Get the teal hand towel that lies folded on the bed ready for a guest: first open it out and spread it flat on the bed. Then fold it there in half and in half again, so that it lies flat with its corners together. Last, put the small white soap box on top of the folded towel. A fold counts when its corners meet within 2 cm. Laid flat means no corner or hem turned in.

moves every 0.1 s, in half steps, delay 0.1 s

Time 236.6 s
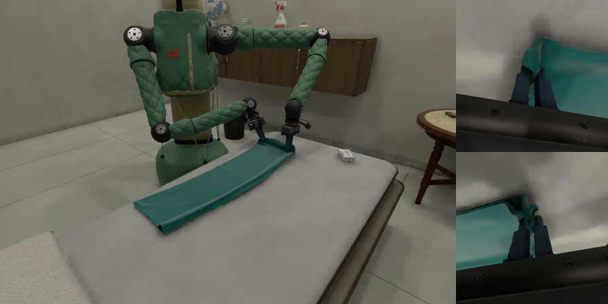C526 R547645587538589474558499582009e408621565 L576646559495600495434493426009e627514650

R469452463501502499500 L467450467
R466450463501502499500 L469448463501502499500
R468448462501502499500 L469452463
R468452462501502499500 L469454460
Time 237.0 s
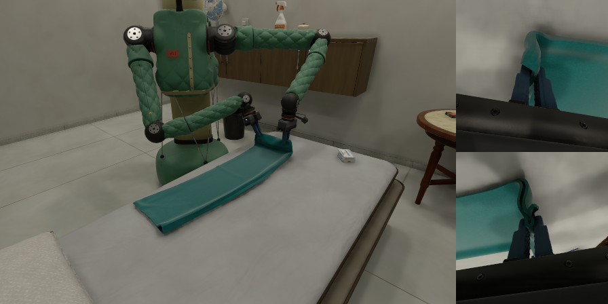C526 R540635578539588474559497581009e403618559 L570635551496600496433494426009e627516648

R469450463501502499500 L469454460500500497500
R468452465501502499500e476484473 L469454463
R468450465 L468452462501502499500
R469450466501502499500 L468448462
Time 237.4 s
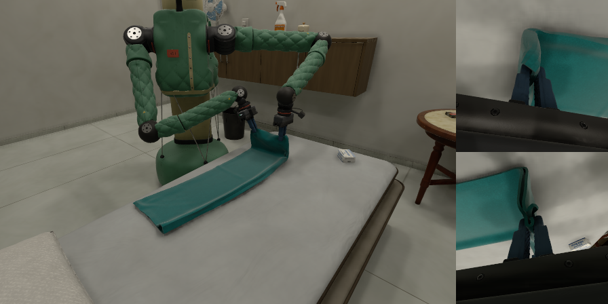C526 R533625570540588475560496580009e397616553 L563626543497600497433495426009e627519643

R469452469501502499500 L466450466501500499500
R469454469501502499500 L467450467501500499500
R470454470 L467454467501502499500e496512456
R472454466501502499500 L469452466e496510459
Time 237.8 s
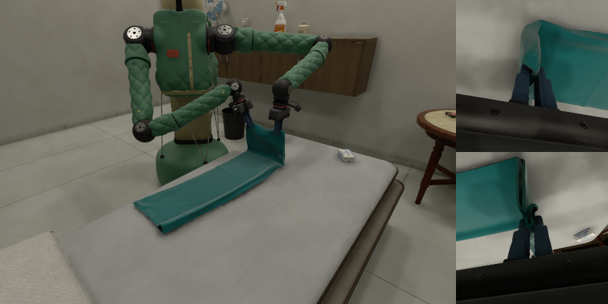C526 R527615563541588476560494579009e392613549 L556616535497600498432497426009e627523636

R475452463503502497500 L466446463501500499500
R473452465 L468450465
R470454465501502499500 L470454465501502499500
R470456465e479480476 L469454463
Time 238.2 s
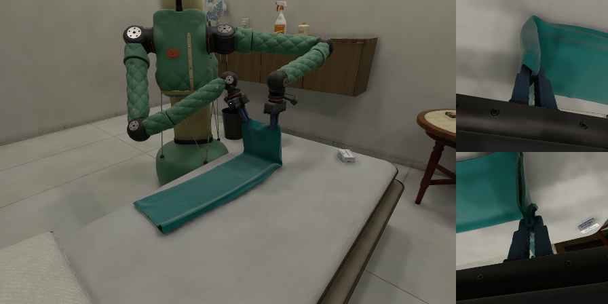C526 R521605555542588477561492579009e387609544 L550606527498600499432498427009e625525627

R469454463501502499500 L465454462
R469452466 L466454463501500499500
R467454467501502499500 L468452465
R468454465501502499500 L469454466503502497500
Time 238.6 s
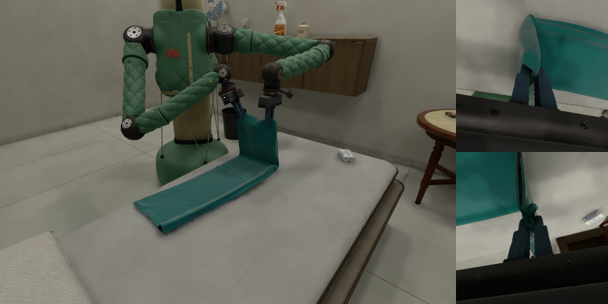C526 R515596548542588477562491578009e382605540 L543597519499600500432499427009e623528617

R468450462503502497500 L466454466
R468450465 L468454465501500496500
R466450466501502499500 L469454463503500497500
R469452466503502497500 L469454463e477504441
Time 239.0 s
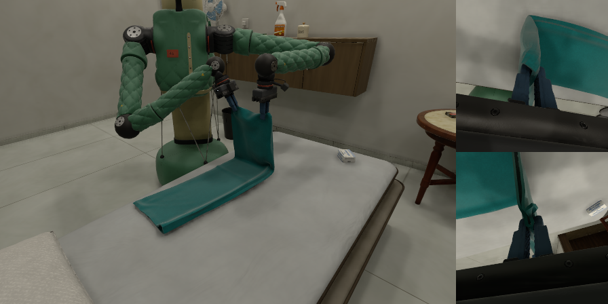C526 R507585539543588478562488577009e377602536 L536587511501600502431502427009e620531605

R470450465 L466452463501502499500e476500439
R468454465501502499500 L468452465501502496500e476500439
R465458465503502497500 L468456465e473504439
R463464463503502497500 L468460462503500497500e472506441
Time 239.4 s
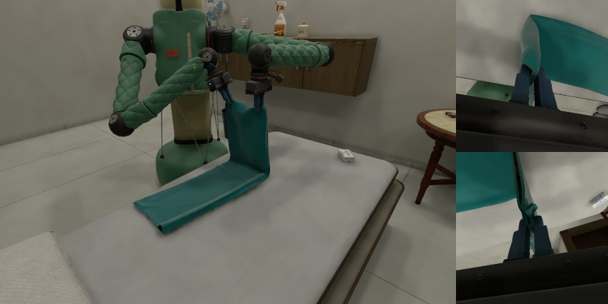C526 R500576531544587479563486576009e373597532 L529577502502600503430504428009e615530592

R462468462503502497500 L465466459503500497500e469504438
R459482459503502497500 L459480453503502497500e463508432
R458492458506502497500 L456492450503502497500e458512429
R456496453506502497500 L453496450504502496500e455514429
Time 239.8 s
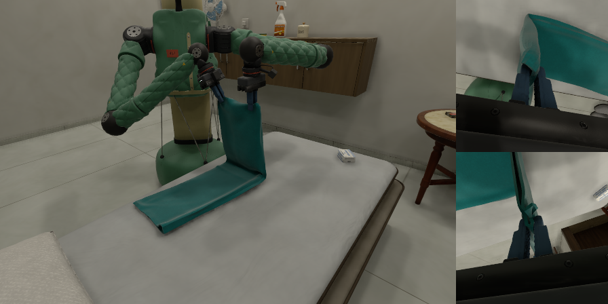C526 R492571522546587481564483575008e366595531 L521572492504600506430507429009e609531579

R456500453504502496500 L455500455e453512433
R455504455504502496500 L455502458503500497500e455508438
R455506455506502494500 L453504459504500496500e452508438
R456514459506502494500 L453510462503502494500
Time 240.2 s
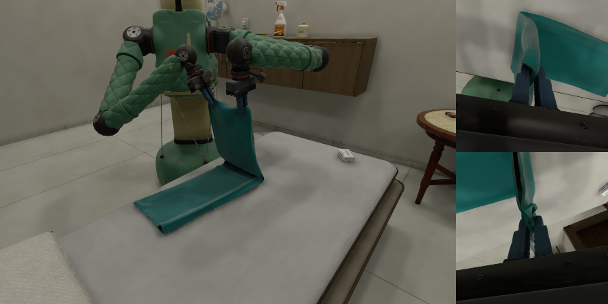C526 R482572511548586484564478573008e355596532 L511573482506599509430511429009e599532565

R458520460506502494500 L453518462503502494500e453500445
R460528466507502496500 L458526463503500497500e459486450
R460534466506502494500 L459530465503500497500
R463542469506502494500 L463536469503502497500
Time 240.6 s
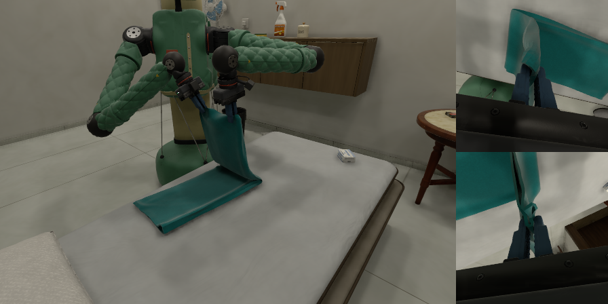C526 R474576504551585487564472572008e346599536 L503577474509599511430515430009e590531554

R465544467506502494500 L463542472503502497500
R466544469504502496500 L465544470503500497500
R466546472504502496500 L465546470503500497500
R466544475506502494500 L466546475503502497500
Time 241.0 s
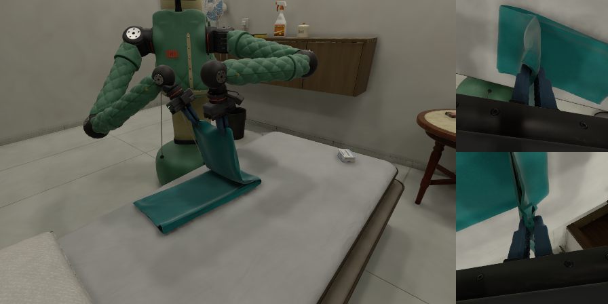C526 R466588495554584491564467569008e337603542 L494588466512598515430519431009e581535545

R465546476507502496500 L467548476501502496500
R466546475506502497500 L467548476501500496500e451520467
R469550475504502496500 L466548475503500497500
R467548473504502496500 L467546473503500497500
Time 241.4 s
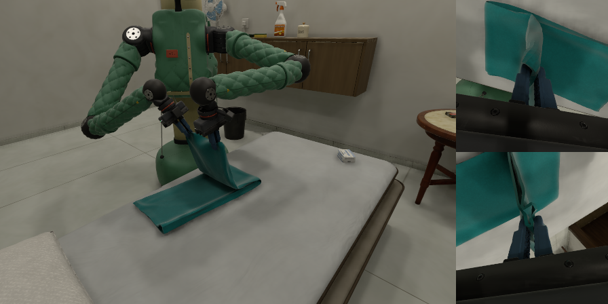C526 R459598490556582494564461567008e330606549 L487599461514597517430522432008e572539539

R466546475504502496500 L467550473503502497500
R469538475506500494500 L467546470503502497500
R469542475506500494500 L466542472501500496500
R469544472504502496500 L465544470501500496500
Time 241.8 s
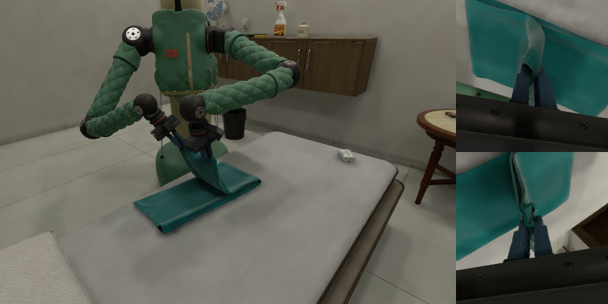C526 R453608484559581496563457565008e325609554 L481609455516597520430525433008e562544533

R467544470504502496500 L466546472
R466544472506502497500 L466546469501502499500
R465542473506502497500 L466544469503502497500
R462542473506502497500 L465540470503500497500
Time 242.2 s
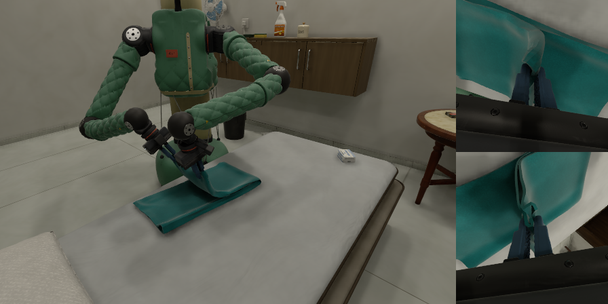C526 R445619477561579499562452562008e321610558 L472621447518596522430528434008e550549528

R460544472504502496500 L466540472503500497500e428518476
R463544472506502494500 L465542473e424518474
R463544472506502494500 L460544472500502497500
R465542470506502497500 L460540472503502497500
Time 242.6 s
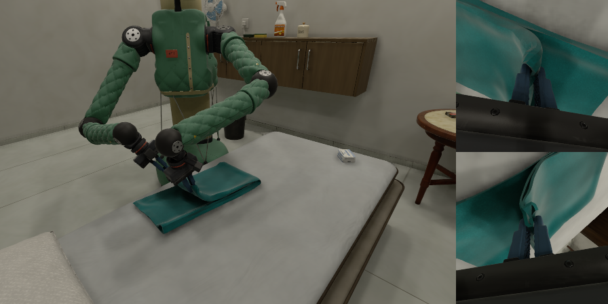C526 R437630471564577502561447559008e319612561 L465631441520595524431532435008e536552523

R465542467506502497500 L462538470
R467534467 L466532469500500497500
R467528470503500497500 L467528470500502497500
R472520475503502497500 L472522477
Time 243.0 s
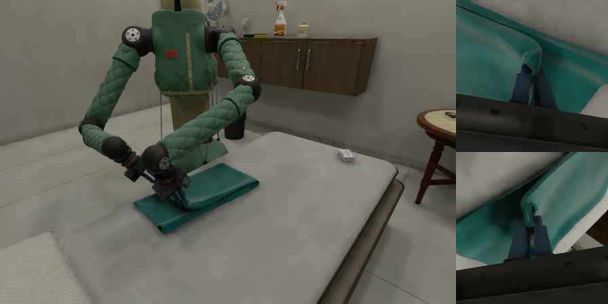C526 R429639464566575504560444557008e318612562 L456640434523594526431535436008e519556519

R476516479503502500500 L477518480500500500500
R483510486503500500500 L483510483500500500500
R487506490 L486504489
L492500497
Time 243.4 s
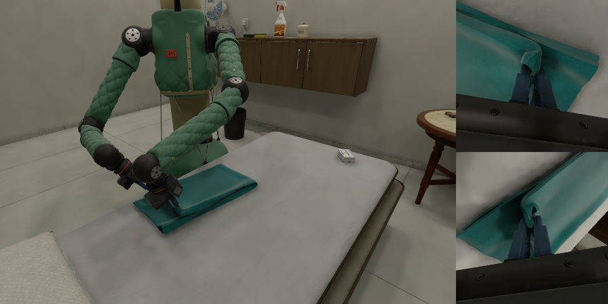C526 R424643459567574506559442555008e318612561 L452644429523593527431535437008e506557518

R499498499
L501496501500500500500
L501496501
hold
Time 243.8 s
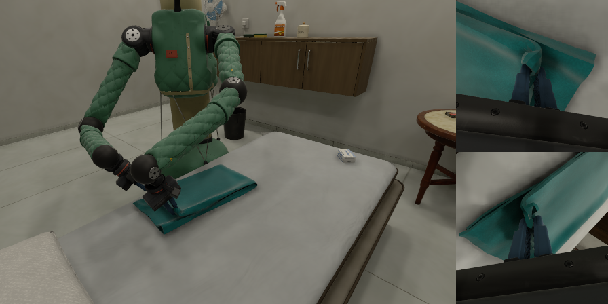C526 R423643459567574506560442555008e318611561 L451644429523593527431535437008e504557518

hold
R499496499 L499496499
R499496496 L497496494
R496496493 L494496492
R496498490 L493496490
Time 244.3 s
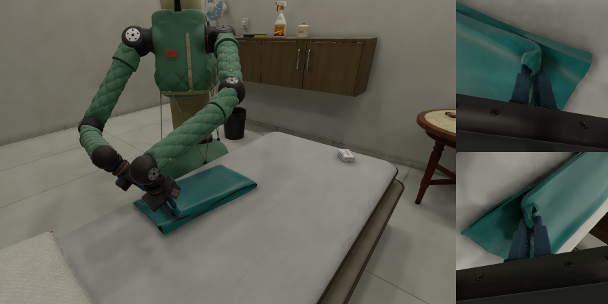C526 R423643458567574506560442555008e318611561 L450644428523593527431535437008e502557517

R493498487 L492494489
R493498487 L493494487
R492496489 L492494489
R493496490 L494496492
